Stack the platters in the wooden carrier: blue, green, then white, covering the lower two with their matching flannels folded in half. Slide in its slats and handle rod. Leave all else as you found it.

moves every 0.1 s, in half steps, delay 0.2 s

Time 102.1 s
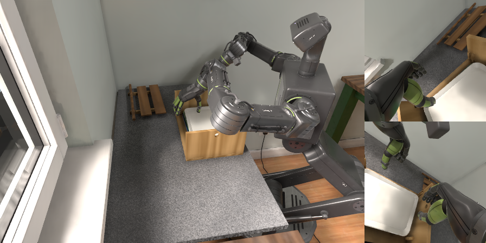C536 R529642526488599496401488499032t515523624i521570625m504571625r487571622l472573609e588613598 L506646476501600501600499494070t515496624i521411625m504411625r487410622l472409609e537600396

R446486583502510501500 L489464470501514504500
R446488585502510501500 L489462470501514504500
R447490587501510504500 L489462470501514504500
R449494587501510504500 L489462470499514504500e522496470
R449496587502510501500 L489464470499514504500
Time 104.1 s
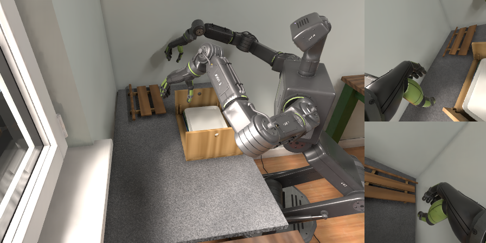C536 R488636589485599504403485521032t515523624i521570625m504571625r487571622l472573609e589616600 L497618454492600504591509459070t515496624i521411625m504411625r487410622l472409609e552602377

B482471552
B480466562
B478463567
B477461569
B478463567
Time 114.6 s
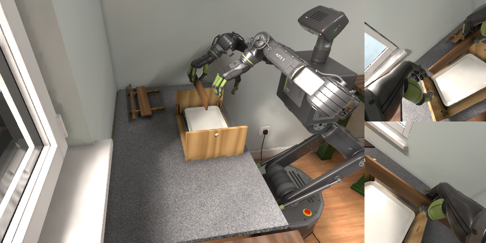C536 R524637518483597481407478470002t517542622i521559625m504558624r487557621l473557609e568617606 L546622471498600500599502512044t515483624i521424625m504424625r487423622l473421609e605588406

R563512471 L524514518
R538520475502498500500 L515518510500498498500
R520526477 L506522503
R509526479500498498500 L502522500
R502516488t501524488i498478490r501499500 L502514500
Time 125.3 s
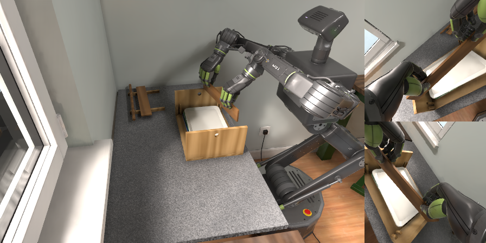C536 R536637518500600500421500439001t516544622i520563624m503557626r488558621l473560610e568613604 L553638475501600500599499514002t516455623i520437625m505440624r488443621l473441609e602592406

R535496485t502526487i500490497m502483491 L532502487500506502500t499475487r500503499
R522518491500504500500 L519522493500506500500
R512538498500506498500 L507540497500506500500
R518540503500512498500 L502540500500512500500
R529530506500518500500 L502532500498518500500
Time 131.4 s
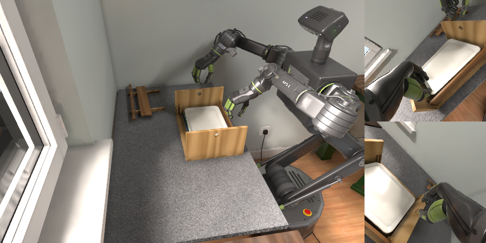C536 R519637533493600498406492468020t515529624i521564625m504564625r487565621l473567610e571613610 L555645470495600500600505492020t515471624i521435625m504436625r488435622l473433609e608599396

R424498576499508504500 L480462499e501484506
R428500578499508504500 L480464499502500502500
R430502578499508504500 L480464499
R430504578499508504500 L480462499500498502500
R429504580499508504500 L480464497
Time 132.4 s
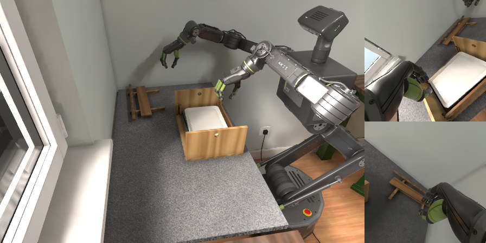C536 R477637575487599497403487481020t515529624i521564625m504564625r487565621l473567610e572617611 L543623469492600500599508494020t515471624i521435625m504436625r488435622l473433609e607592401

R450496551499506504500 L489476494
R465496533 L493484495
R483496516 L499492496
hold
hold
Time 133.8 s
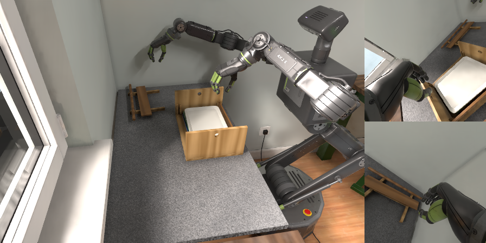C536 R465637588485599497402484485020t515529624i521564625m504564625r487565621l473567610e567615603 L540618468491600500599509494020t515471624i521435625m504436625r488435622l473433609e607591402

B526508508
B537511512
B545513514
B548514515
B546514514
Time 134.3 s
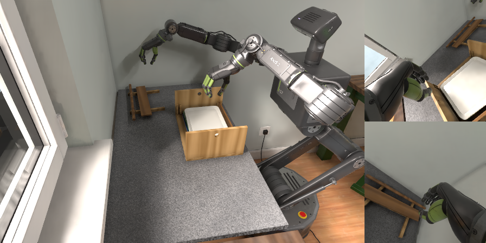C536 R448636574484599497403484482020t515529624i521564625m504564625r487565621l473567610e549615593 L527617457491600500600509497020t515471624i521435625m504436625r488435622l473433609e596591393

L504500501 B540512512
B530509509
B517505506
hold
R507496504
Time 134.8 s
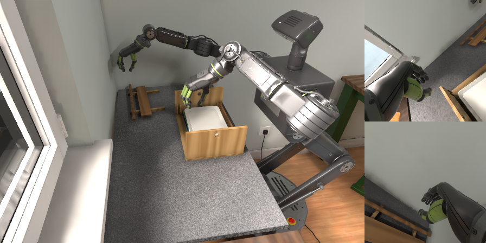C536 R427637556485599497404485478020t515529624i521564625m504564625r487565621l473567610e528615580 L511618442492600500600508501020t515471624i521435625m504436625r488435622l473433609e583591382

hold
hold
hold
hold
hold
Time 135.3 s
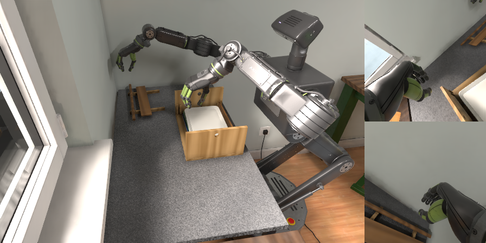C536 R428636557485599496404484478020t515529624i521564625m504564625r487565621l473567610e528615580 L512618443492600500600508501020t515471624i521435625m504436625r488435622l473433609e583591383

R511520507t500494500i500506500m500506500r500506500l499506500 L513502507t500505500i500495500m500495500r500495500l500495500
R521542515t500482500i500518500m500518500r500518500l500516500 L521502515t500512500i500488500m500488500r500490500l500488500
R531562528t500479500i500521500r500517501l499520500 L532500524r500490500
R538576531t500485500m500515500r500514500l500514499 L540500530
R541586534r500507500l500506499 L544502533
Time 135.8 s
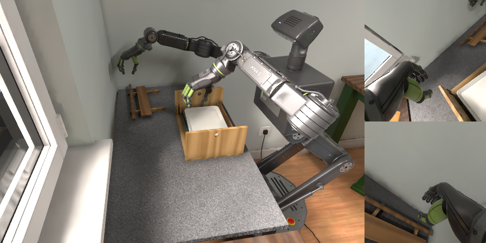C536 R433647561484599497404484478056t515511624i521583625m504581625r487582622l472586610e532621587 L517618447491600500600509501042t515481624i521424625m504425625r488425622l473422609e584590383

R541586534 L542502532
R542584532 L542502532
R538576529r500501500e540520542 L538502529
R530558523 L530502521
R521540515 L520502513
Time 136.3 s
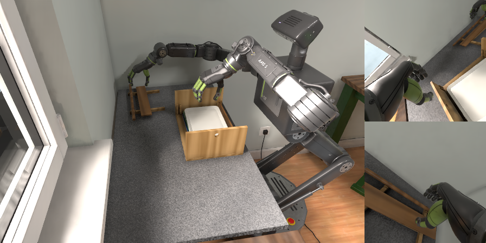C536 R443668570484599497404484478064t515507624i521586625m504587625r487587622l472589609e543630603 L527618456491600500600509501044t515483624i521424625m504424625r488424622l473421609e584586385

R511522507 L511502507
hold
hold
hold
R495518497
R491536496
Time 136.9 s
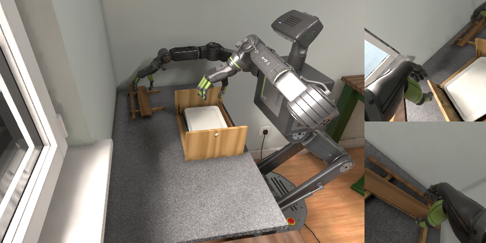C536 R445672572484599497404484478064t515507624i521586625m504587625r487587622l472589609e546632605 L529618457491600500600509501044t515483624i521424625m504424625r488424622l473421609e583585386

R491540496500498500500
R495532497
R498526498
R500526500
R500526500
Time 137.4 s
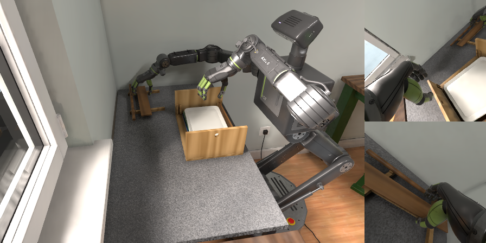C536 R443681571485599496404484477064t515507624i521586625m504587625r487587622l472589609e544635603 L529618457491600500600509501044t515483624i521424625m504424625r488424622l473421609e583585386

R502522498
R502514498
hold
hold
R506504501499500506500t501507501i500493501m500494500r500494500l500494500
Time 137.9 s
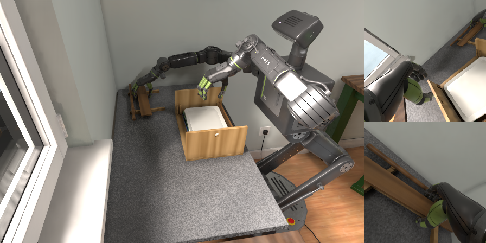C536 R443684571485599496404484477064t515508624i521586625m504587625r487587622l472589609e544636603 L529618457491600500600509501044t515483624i521424625m504424625r488424622l473421609e583585386

R512498503498500510500t500513501i500487501m500488500r500488500l500488500
R512498503497500512500i500488500m500488500r500488500l500489500
R508498502497500512500t500507499i500498499m500500499r500496500l500497500
R504490499498500508500t501519496i500494498m500500499
R502480498499500506500t503530491i499487497m500496498
R500484498t503528492i499483497r500495499
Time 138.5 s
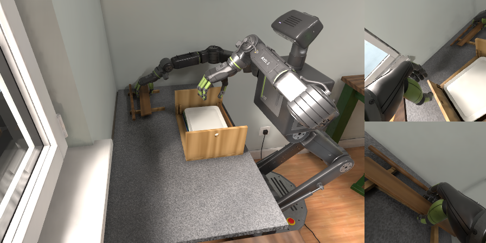C536 R445683571477597495405476478044t515518624i521577625m504578625r487576622l473578610e549636607 L529618457491600500600509501044t515483624i521424625m504424625r488424622l473421609e583585386

R500494500500500502500t502522492i500484496m500488498l500497500
Rt498476506i501507502m500499501r500498500
Rt497468508i501511503m500502502
R502502498t497467506i501511502
Rt499492501i500503500
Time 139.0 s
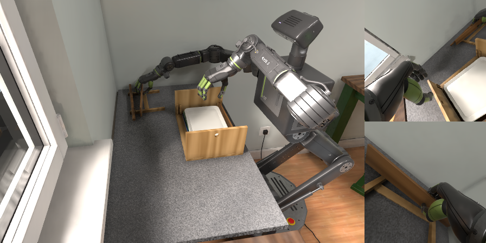C536 R444681571475597494406474478020t516534622i521568624m504570624r487573621l473576610e549636607 L529618457491600500600509501044t515483624i521424625m504424625r488424622l473421609e583585386

R502500498t500505500i500494500m500495500r500495500l500497500
R502492500t501506500i500495500
R500486500i500495500m500495500r500495500l500496500
R500486498i500494500m500495500r500495500l500496500
R500488498m500495500r500495500l500496500
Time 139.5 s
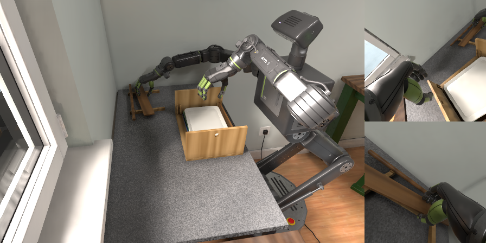C536 R445679571475597494406474478035t515519625i521570626m504568625r487569621l473573610e549635607 L529618457491600500600509501044t515483624i521424625m504424625r488424622l473421609e583585386

R502490500i500494500m500495500r500495500l500495500
R502492500i500494500m500495500r500495500l500495500
R500492498i500494500m500495500r500495500l500494500
R500494498i500494500m500495500r500495500l500494500
R500496500i500494500m500495500r500495500l500494500
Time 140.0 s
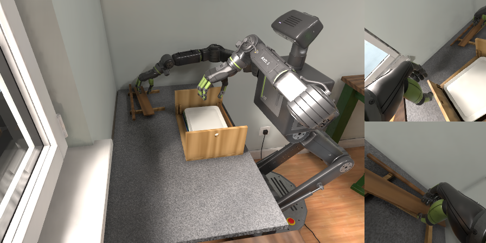C536 R445677571475597494406474478026t515519625i521561626m504561625r487562622l473566610e549635607 L529618457491600500600509501044t515483624i521424625m504424625r488424622l473421609e583585386

R500496500i500493500m500495500r500495500l500494500
R500494498i500494500m500495500r500495500l500494500
R502492498t500508499i499496499m500499500r500495500l500494499
R502486498t501521496i499491496m500496498
R502484500t500510500i500499500m500498500l500498500
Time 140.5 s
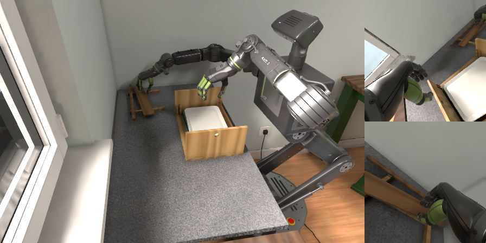C536 R444675571475597494406474478018t515520625i521552626m504553626r487554622l473556610e549634607 L529618457491600500600509501044t515483624i521424625m504424625r488424622l473421609e583585386

R500490500t500505501
Rt499501501
R502500498t500506500
R502500498t500507500
R500500500500498498500t500499500i500508500m500509500r500508500l500507500
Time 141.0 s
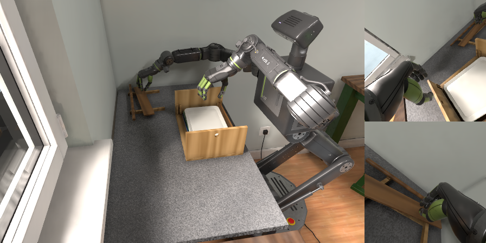C536 R444672571475597494406474478002t515534624i521550626m504551626r487551622l473553609e549634607 L529618457491600500600509501044t515483624i521424625m504424625r488424622l473421609e583585386

R498498500501494494500t500485500i500520500m500522501r500519500l500518500 L502502500
R496496499505490489500t500472500i500531500m500533501r500532500l499525501e481490485
R496496499505488487500t500474500i500529500m500524500l500524500
R498496500503490488500m500514498l500516500
R500498498501494494500r500506500l501507499
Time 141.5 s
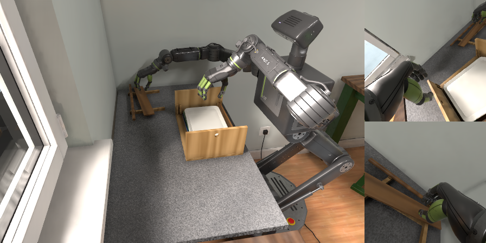C536 R444671571482598495406482471052t515514625i521580626m504581627r487581622l472579611e546632605 L529618457491600500600509501044t515483624i521424625m504424625r488424622l473421609e583585386

Rl500505499
Rl500503499
hold
R500504500
R497520497
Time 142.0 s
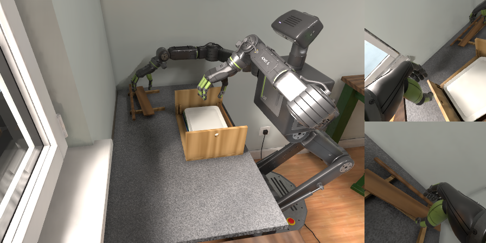C536 R444671571485599495406484468064t515507625i521586626m504586625r487586622l473589609e545632604 L529618457491600500600509501044t515483624i521424625m504424625r488424622l473421609e583585386

R493536496
R493538496
R497532497
R498528500
R500526500
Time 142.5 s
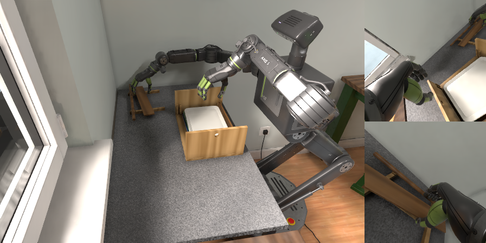C536 R442679571485599495406484468064t515507625i521586626m504586625r487586622l473589609e543635602 L529618457491600500600509501044t515483624i521424625m504424625r488424622l473421609e583585386

R500524498
R502522498
R502514498
hold
hold
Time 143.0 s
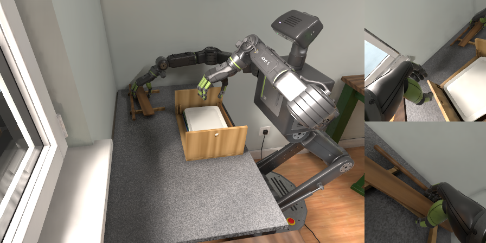C536 R442684571485599495406484469064t515507624i521586626m504586625r487586622l473589609e543637602 L529618457491600500600509501044t515483624i521424625m504424625r488424622l473421609e583585386

R506502501499500506500t500506500i500495500m500494501r500494500l500494500
R512500503496500509500t500512500i500489500m500488501r500488500l500488500
R512500503496500509500t500512500i500489500m500488500r500488500l500489500
R508498502498500510500t500503500i500499500m500499500r500495500l500496500
R504490501498500510500t501514498i500495499m500499499
R502482500496500507500t502526494i499488498m500496498
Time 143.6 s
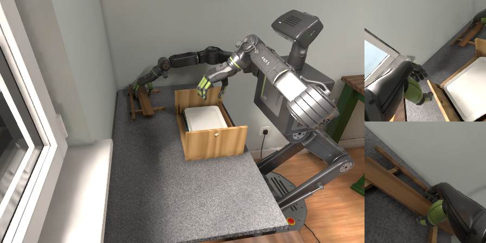C536 R444684571479598493408478469046t515516625i521577626m504576626r487575622l473577609e547637605 L529618457491600500600509501044t515483624i521424625m504424625r488424622l473421609e583585386

R502486498t503532490i499484496m500492497
Rt502519494i500489498m500495499
Rt500507499i500489498m500491500r500490500l500490500
Rt498494504i500494500m500494501r500489500l500489500
R500502500i500491498m500495500l500491500
